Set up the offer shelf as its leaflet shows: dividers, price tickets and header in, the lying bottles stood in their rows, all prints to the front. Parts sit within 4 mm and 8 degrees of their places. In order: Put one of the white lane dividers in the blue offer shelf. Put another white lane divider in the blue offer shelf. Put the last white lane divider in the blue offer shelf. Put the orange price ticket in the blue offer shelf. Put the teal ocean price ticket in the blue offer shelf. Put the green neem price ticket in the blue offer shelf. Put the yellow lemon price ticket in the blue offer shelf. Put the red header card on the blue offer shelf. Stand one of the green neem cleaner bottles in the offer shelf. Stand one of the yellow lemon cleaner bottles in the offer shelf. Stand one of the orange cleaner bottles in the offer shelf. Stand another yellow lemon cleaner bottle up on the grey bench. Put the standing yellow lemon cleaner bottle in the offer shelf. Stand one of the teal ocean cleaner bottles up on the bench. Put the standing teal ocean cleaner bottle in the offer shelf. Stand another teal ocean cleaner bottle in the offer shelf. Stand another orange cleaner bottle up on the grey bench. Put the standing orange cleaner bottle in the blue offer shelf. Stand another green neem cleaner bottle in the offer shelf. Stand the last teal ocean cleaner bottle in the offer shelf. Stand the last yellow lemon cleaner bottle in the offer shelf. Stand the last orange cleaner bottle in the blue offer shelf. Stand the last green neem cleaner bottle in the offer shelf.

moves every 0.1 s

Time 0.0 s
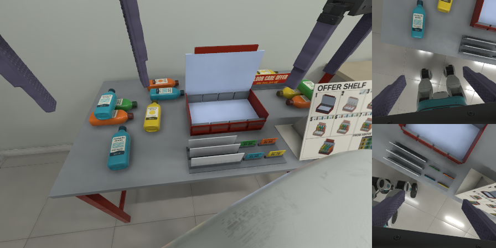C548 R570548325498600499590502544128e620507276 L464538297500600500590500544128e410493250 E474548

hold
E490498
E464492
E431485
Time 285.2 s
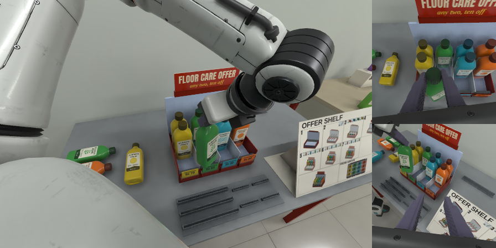C543 R605549306444567548566502575045e618525204 L515571330480578559593496537032e462491317 E536542

L524499508503516502500
L515500511503516502500
L506500513504516502500
L502500513504515502500
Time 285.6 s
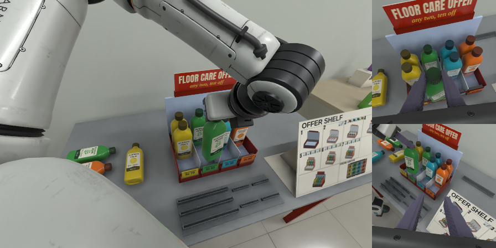C543 R605549306443567548566502575045e618525204 L521572335493574567599498513032e463492318 E536542

L499499512503513502500
L498499511503512502500
L498499509503510501500
L497499508502507501500
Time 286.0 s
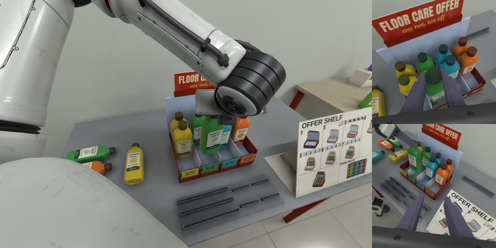C543 R605549306443567548566502575045e618525204 L520572340504571570600499496032e456493320 E536542

L498499505501504501500
L499499503501502500500
L500499501501501500500
hold
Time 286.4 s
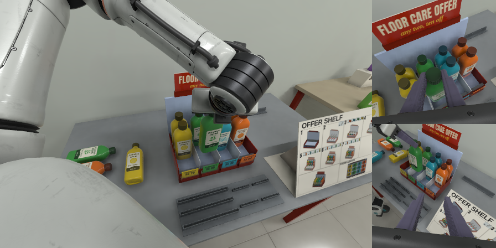C543 R605549306443567548566502575045e618525204 L520573341505571570600500492032e453494321 E536542

L500498499
L500498499501500500500
L500498500
L499499502
L498500506500501500500
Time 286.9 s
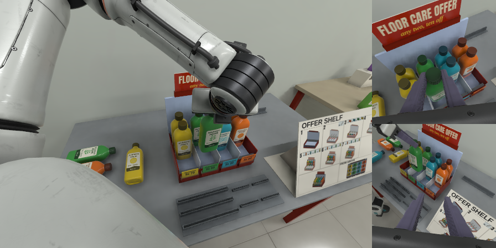C543 R605549306443567548566502575045e618525204 L519572341505570571600500492032e453494321 E536542

L496502512499501500500
L494505517499501500500
L493508521
L494512521
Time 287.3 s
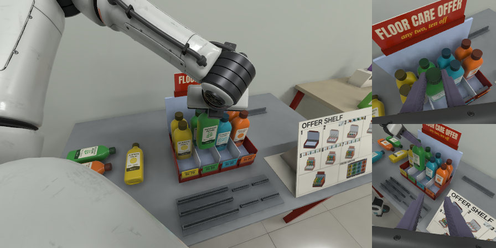C543 R605549306443567548566502575045e618525204 L517575349507572570600500491032e447497324 E536542

L495517517
L497521512
L498525507
L499526503e504523511
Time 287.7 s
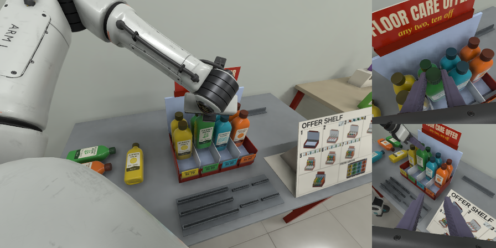C543 R605549306443567548566502575045e618525204 L516585355506571570600500491032e447503328 E536542

L499522500
L499517499
L500510499
L500506499
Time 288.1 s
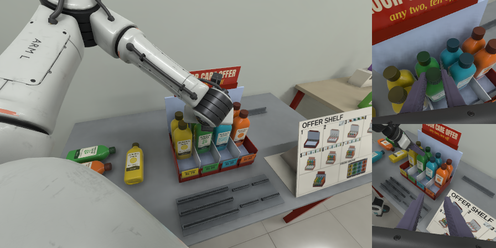C543 R605549306443567548566502575045e618525204 L516593355506572570600500491032e448510331 E536542

hold
hold
hold
L500499500500500501500
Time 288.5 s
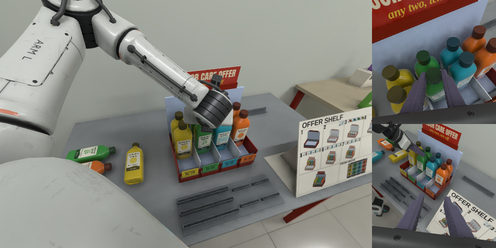C543 R605549306443567548566502575045e618525204 L516594355506572569600500491032e449510331 E536542

L500500500
L500501500500500500500
L500502499
hold
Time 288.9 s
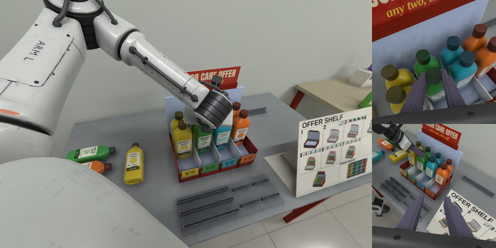C543 R605549306443567548566502575045e618525204 L516595355506572569600501491032e449511331 E536542

hold
hold
L500501500499500500516
hold
hold
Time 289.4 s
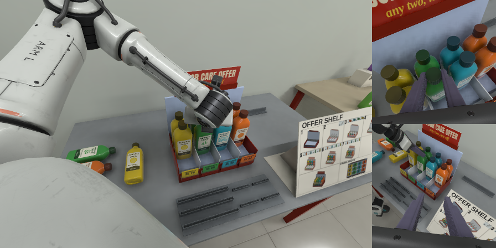C543 R605549306443567548566502575045e618525205 L516595356506572569600501491032e449511331 E536542

hold
hold
hold
hold
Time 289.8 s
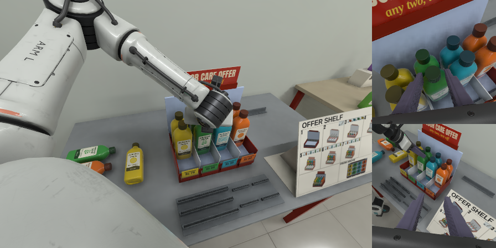C543 R605549306443567548566502575045e618525205 L516595355506572569600501491048e449511331 E536542

hold
hold
L500500500500500500460
L500499500500500500460
L500499500500500500460
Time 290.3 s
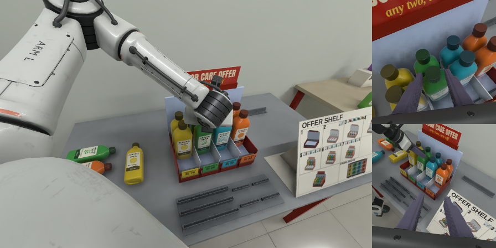C543 R605549306443567548566502575045e618525205 L516595355506573569600501491048e449511331 E536542

hold
hold
hold
hold
L500501500500500500467
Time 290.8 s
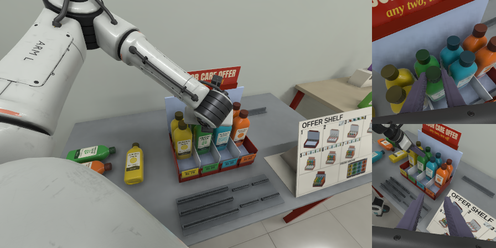C543 R605549306443567548566502575045e618525205 L516595355506572569600501491032e449511331 E536542

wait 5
L500499500
L500498500
L500498499
L501498497
hold
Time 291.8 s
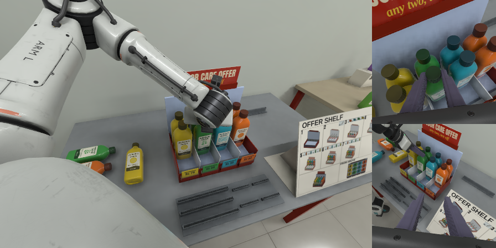C543 R605549306443567548566502575045e618525204 L516595355506573569600501491032e449511331 E536542

hold
hold
L500498500501500500516
hold
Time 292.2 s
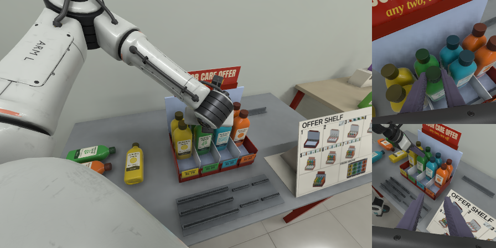C543 R605549306443567548566502575045e618525204 L516595355505572569600501491032e449511331 E536542

hold
hold
hold
hold
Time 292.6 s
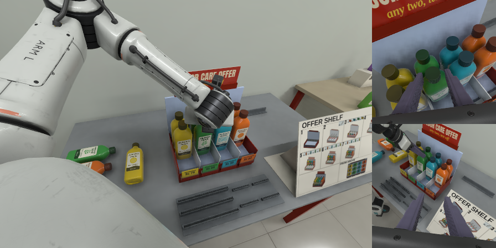C543 R605549306443567548566502575045e618525205 L516594355506572569600501491048e449510331 E536542

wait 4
L499501500
hold
L499501500
hold
